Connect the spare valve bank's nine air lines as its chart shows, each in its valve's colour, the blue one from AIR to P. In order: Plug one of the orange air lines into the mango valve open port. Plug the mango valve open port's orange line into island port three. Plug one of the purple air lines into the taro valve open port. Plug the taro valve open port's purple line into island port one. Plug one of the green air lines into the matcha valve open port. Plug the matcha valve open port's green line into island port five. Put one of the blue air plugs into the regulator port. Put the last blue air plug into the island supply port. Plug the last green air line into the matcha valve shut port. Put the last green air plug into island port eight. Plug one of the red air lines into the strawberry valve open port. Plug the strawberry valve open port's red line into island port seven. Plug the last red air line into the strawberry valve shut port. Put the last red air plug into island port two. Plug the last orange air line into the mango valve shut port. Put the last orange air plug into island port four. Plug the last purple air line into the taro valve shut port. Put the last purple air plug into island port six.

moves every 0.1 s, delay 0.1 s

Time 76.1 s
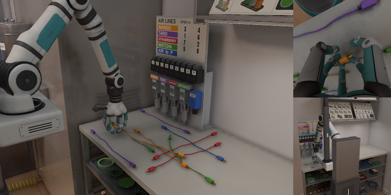C519 R467643545500600500564500577028t500476645i543486646m515520645r491514647l489497646e437491507

R501499498503500507500
R502499498505500511500
R501499498506500514500
R501498499506500515500
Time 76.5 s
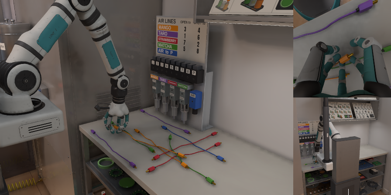C519 R467643545487599504564505577028t500476645i543486646m515520645r491514647l489497646e440492505

R501499499507500516500
R501499499507500516500
R501499498507500515500
R501499498507500515500
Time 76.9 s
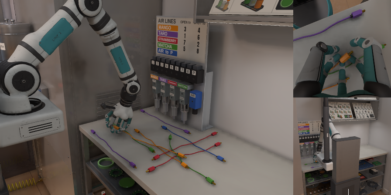C519 R467642545465593514562512578028t500476645i543486646m515520645r491514647l489497646e448496503

R502500498506500515500
R502500498506500514500
R501500498505500512500
R500500498504500510500
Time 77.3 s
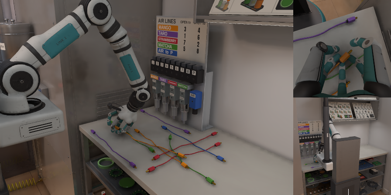C519 R468642545446581522559518579028t500476645i543486646m515520645r491514647l489497646e457503501

R500499498503500507500
R500499499
hold
hold
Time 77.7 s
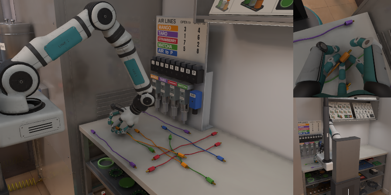C519 R468642545439576524557520580028t500476645i543486646m515520645r491514647l489497646e461508501

hold
hold
Rt500510502i492502502m495493501
hold
Rt500508500i492502502m495493500
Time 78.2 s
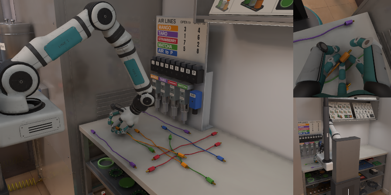C519 R468642545439576524557520580026t500478646i542487647m514519646r491514647l489497646e461508501

Ri492502502m495493500
Ri492503501m495493500
Ri492503501m495493499
Rt500501500i492503501m495493499l499500500
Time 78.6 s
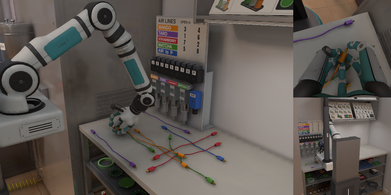C519 R467642545440576524557520580015t500485647i532489650m508512648r491514647l489496647e461508501

Rt500502500i492503501m496493499
Rt500503500i492503500m496491498
Rt500504499i491503500m495487494l502502499
Rt500505498i489503498m496489493l501501500
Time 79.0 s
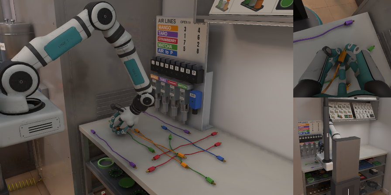C519 R467642545440576524557520580011t500485648i525492652m505508649r491514647l488496647e461508501

Rt500505497i487503496m501495497l501500500
hold
Rt500508498i504498499m501500498r504494499l507502497
Rt500513498i489503495m502501499r505492498
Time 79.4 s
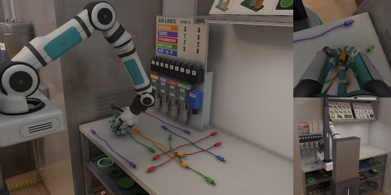C519 R467642545440576524557520580009t500485647i521494652m503506647r490514647l489497647e461508501

Rt500513498i481505492m503500499r506492498
Rt500514496i481505492m500495496r506492496
Rt500515493m497489493
Rt500514490i483502492m496487492
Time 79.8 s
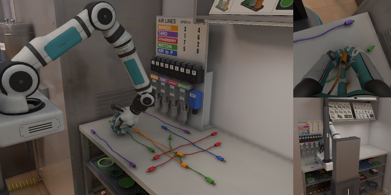C519 R467642545440576524557520580007t500492649i520496651m506511648r493511648l491499646e461508501

Rt500509491
Rt500503494m497487493
hold
hold
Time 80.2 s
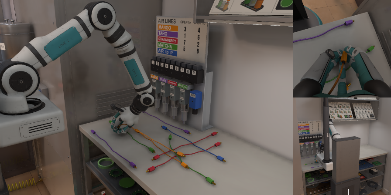C519 R467642545440576524557520580006t500489647i520496651m505509646r493510648l492498646e461508501

hold
hold
Rt500499500i497500498m502500499r499501499l497499501
Rt500489498i508497500m505507500r498504499
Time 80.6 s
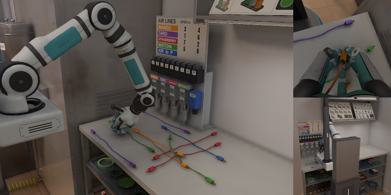C519 R468642545439576524557520580006t500488647i519495651m505508645r493510648l492497646e461508501

Rt500489498r498503499
Rt500488498i508497500m505507500
Rt500491500i509497500m505507499l499500500
Rt500496501i511496501m505507499
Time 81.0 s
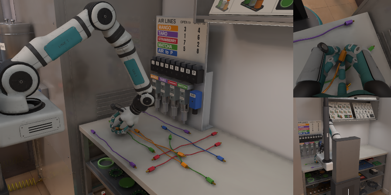C519 R467642545440576524557520580022t500477645i526493651m509514645r491513646l489496647e461508501

Rt500500502i512496501m504505500
Rm502503501
hold
Rt500501500
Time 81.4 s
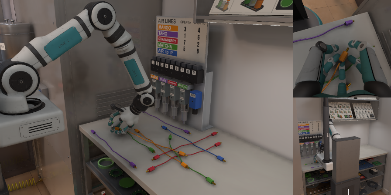C519 R467642545440576524557520580030t500473647i539488651m514521644r490513647l488496647e461508501

hold
hold
R499499499499500497500
R498498499497500493500
R497498500495500488500
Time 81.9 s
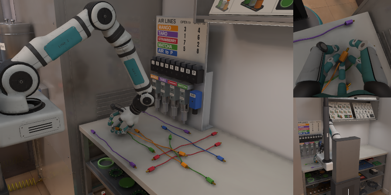C519 R467642545441577523557520579029t500474647i541488651m514521645r490513647l488496647e460507501

R497498500494500485500
R497498500493500483500
R497497500493500483500
R497497500493500483500
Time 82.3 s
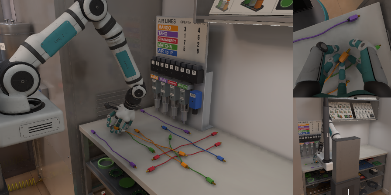C519 R467642545458589516561514578029t500474647i541488651m514521645r490513647l488496647e452499502

R497498500493500483500
R497499500494500484500
R497499500495500487500
R498499500496500490500
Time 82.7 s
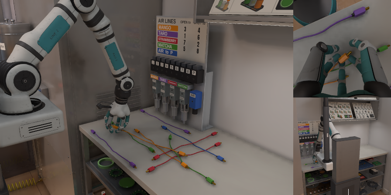C519 R466642545484599506564505577030t500474647i541488651m514521645r490513647l488496647e440492505

R499499499497500492500
hold
hold
R500499499
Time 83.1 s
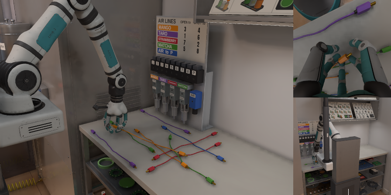C519 R466642545493600502564502577030t500474647i541488651m514521645r490513647l488496647e438491506

hold
hold
R500499498501500503500
R501499498503500507500
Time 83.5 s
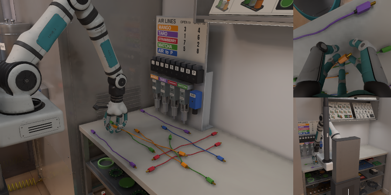C519 R466642546493600502564502577030t500474647i541488651m514521645r490513647l488496647e438491506

R502499498505500512500
R502499498507500516500
R503500498507500517500
R503500498507500517500
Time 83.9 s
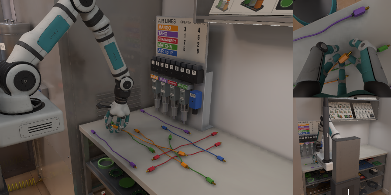C519 R466642545477597509563508577030t500474647i541488651m514521645r490513647l488496647e444493504

R503500498507500517500
R503500497508500517500
R503500498507500515500
R502500498506500513500
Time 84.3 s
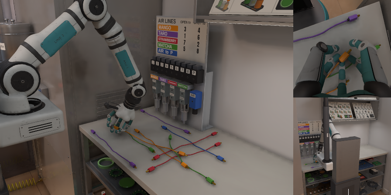C519 R467642545453586518560516578030t500474647i541488651m514521645r490513647l488496647e454501502

R501500498504500510500
R501500498503500507500
R500500499502500504500
hold
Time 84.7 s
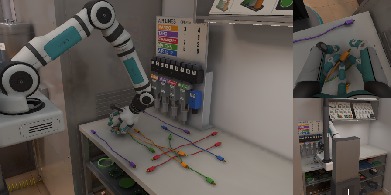C519 R467642545440577524557520580030t500474647i541488651m514521645r490513647l488496647e461507501

hold
R500499498
hold
hold
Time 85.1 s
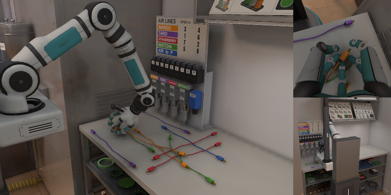C519 R468642545439576524557520580030t500474647i541488651m514521645r490513647l488496647e461508501

hold
Rt500512500i483504496m496493501
Ri490502501
Ri491502501m496493500
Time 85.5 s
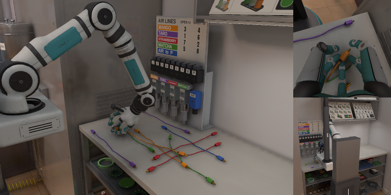C519 R468642545439576524557520580027t500477647i537489651m514520645r490513647l488496647e461508500

Ri491503500m495493500
Ri488504498m495493500
Ri487504497m495493499
Ri487504496m495493499l501500500
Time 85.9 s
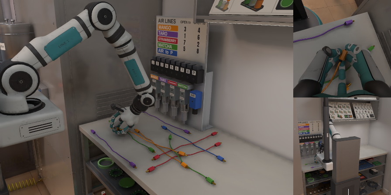C519 R468642545439576524557520580015t500486647i524492651m509512647r490513647l488496647e461508501

Ri486505495m496492499l503501499
Rt500502499m498491499l505501498
Rm499489498r502500500l508502497
Rt500504497m498485494l510503495
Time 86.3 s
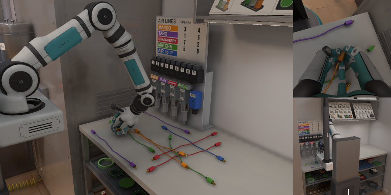C519 R468642545439576524557520580014t500485647i519493651m505511649r490513647l486495648e461508501

Rm498483491r503499499l512504493
Rt500509499i493504496m499497497r505493499l510504495
Rt500512499i484507492m500498498r504492499l513505494
Rt500512499m500495497r503492499
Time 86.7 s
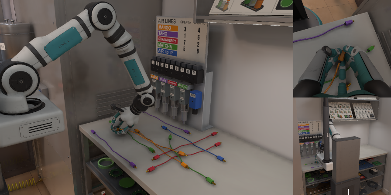C519 R468642545439576524557520580012t500486647i519492651m506510649r492513647l488496647e461508501

Rt500513497i484505493m498491495r503490497l514503493
Rt500515494i487505494m497487494r504489496l512502494
Rt500515491i494505497m496487493l512502494
Rt500511491m495486493
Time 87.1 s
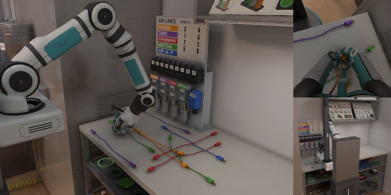C519 R468642545439576524557520580010t500492650i514494649m508515650r493511649l490499647e461508501

hold
hold
Rt500501498
Rt500502497
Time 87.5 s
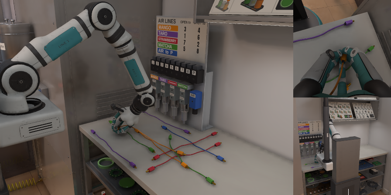C519 R468642545439576524557520580010t500491647i514494649m508515650r493511649l491499647e461508500

Rt500502498
Rt500503499i493506496m496488494
Rt500495499i508497500m503504501r495507501l497499499
Rt500489499i508498500m505507501
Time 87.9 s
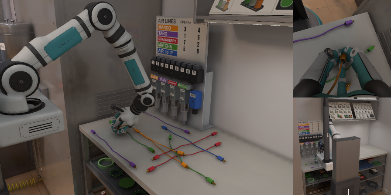C519 R468642545439576524557520580010t500488648i514493649m508514650r493509649l491497647e461508500

Rt500489498i508498500m505507500
Rt500490500i508498500r499501498l499500500
Ri511497501m500499500r501499497
Ri512496502m498498500r502498497
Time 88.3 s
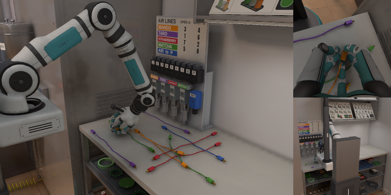C519 R468642545439576524557520580028t500476646i523491649m512520650r489515649l489496646e461508501

Ri513496502m498497500r501499499
hold
hold
Ri502499500
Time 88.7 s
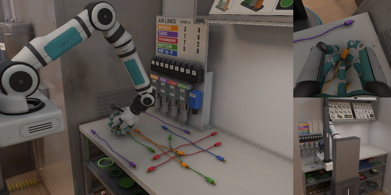C519 R468642545439576524557520580027t500474647i537486651m511518650r490513647l489496646e461508501

hold
hold
R499499499499500497500
R498499500497500492500
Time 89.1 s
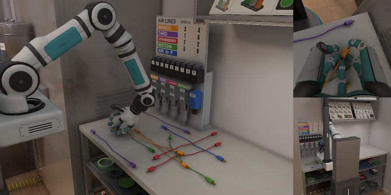C519 R468642545439576524557520580026t500474647i539486651m510517650r490513647l489496646e461508501

R497498500495500488500
R496497500494500485500
R497497500493500483500
R497498500493500483500
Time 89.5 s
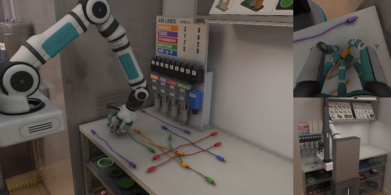C519 R467642545453586519560516578026t500474647i539485651m510517650r490513647l489496646e455501502

R497498500493500483500
R497498500493500483500
R497498500494500484500
R497499500495500487500
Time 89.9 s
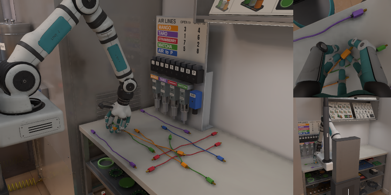C519 R466642545476597509563508577026t500474647i539485651m510517650r490513647l489496646e444494504

R498499500496500490500
R499499500497500492500
hold
hold
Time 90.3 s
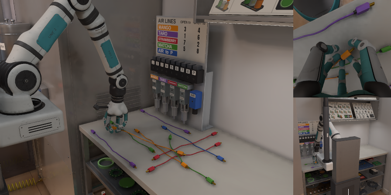C519 R466642546493600503564502577026t500474647i539485651m510517650r490513647l489496646e438491506

hold
R500499498501500503500
R501499498503500508500
R502499497505500512500
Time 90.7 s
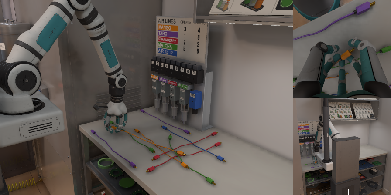C519 R466642546492600503564503577026t500474647i539485651m510517650r490513647l489496646e439491506

R503500498506500515500
R503500498507500517500
R503500498508500517500
R502500498508500517500
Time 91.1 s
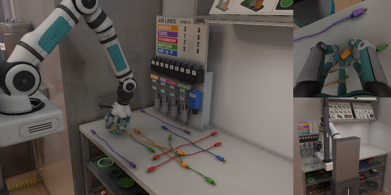C519 R467642545471595511563511577026t500474647i539485651m510517650r490513647l489496646e447495503

R502500498507500517500
R503500498506500515500
R503500498506500513500
R502500498505500510500
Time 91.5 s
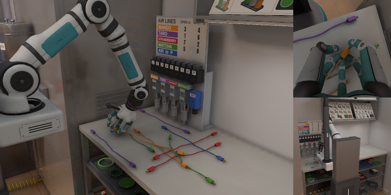C519 R467642545449583520559518579026t500474647i539485651m510517650r490513647l489496646e456503501

R501500498503500508500
R500500498502500504500
hold
hold
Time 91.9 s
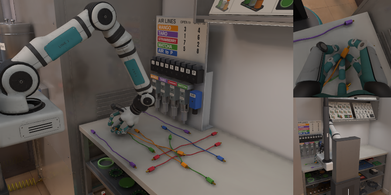C519 R468642545439576524557520580026t500474647i539485651m510517650r490513647l489496646e461508501

hold
Rt500510500i494504497m497492497
Rt500512500i493504501m494489497
Ri493504501m494490497
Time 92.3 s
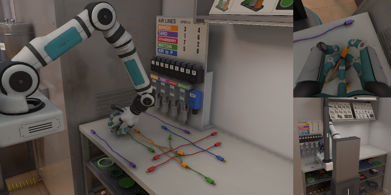C519 R468642545439576524557520580024t500476647i537486650m510516650r490513647l488496646e461508500

Ri492503501m494491497
Rt500503499i490504499m494489495l501501500
Rt500505498i489504498m493487493l502502500
Rt500508497i488504498m492486491l503503499
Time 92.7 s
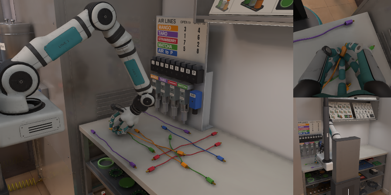C519 R468642545439576524557520580013t500483648i528491651m506509649r490513647l487495647e461508500

Rt500510495i489503498m493487491l505503498
Rt500512494i488502497m495489493l506503496
hold
hold
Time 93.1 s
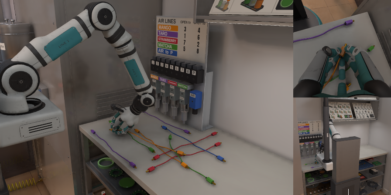C519 R468642545439576524557520580012t500484648i521494651m505509648r490513647l488497648e461508500

Rt500502499m499496497l501498499
Rt500513497i483504493m498494495r506492498l513501495
Rt500513498l513501495
Rt500513498i484502493r506492498
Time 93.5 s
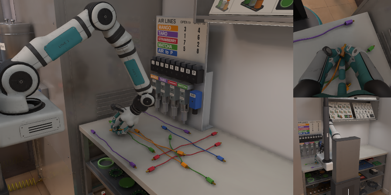C519 R468642545439576524557520580012t500485648i520495651m506510648r491512647l488498647e461508500

Rt500518494r505493497l511500495
Rt500521489r505491495l510500495
Rt500522485r507488493
hold
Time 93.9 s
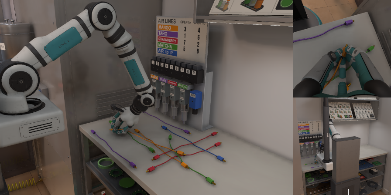C519 R468642545439576524557520580010t500489651i521497651m508512649r494511648l489499647e461508500

hold
hold
hold
R504493499499503498500
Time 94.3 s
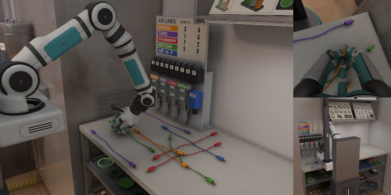C519 R468642545439576524557520580010t500490649i521497651m509513649r495512648l490500647e461508500

R510485499499508496500
R517477499499512494500
R521472498499515492500
R523470499499516491500
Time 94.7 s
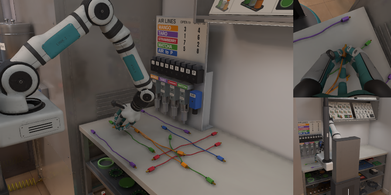C519 R472637545446579529566518573010t500490649i521497651m509513649r495512648l490500647e459502497

R523469499499517492500
R523469499499517492500
R523470499500517492500
R524469499501517492500
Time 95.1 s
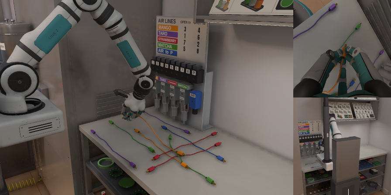C519 R483624545466585539584509553010t500490648i521497651m509513649r495512648l490500647e450490489

R524469499501517492500
R524469499501517492500
R524469499502517492500
R524468499503517493500
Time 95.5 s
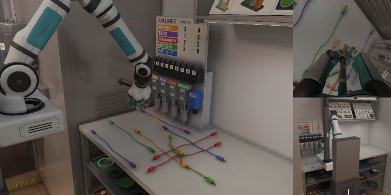C519 R494611546488588547596498529010t500490648i521497651m509513649r495512648l490501647e441481483

R524468499504517493500
R525468499504518493500
R525468499504518494500
R525468500505517495500
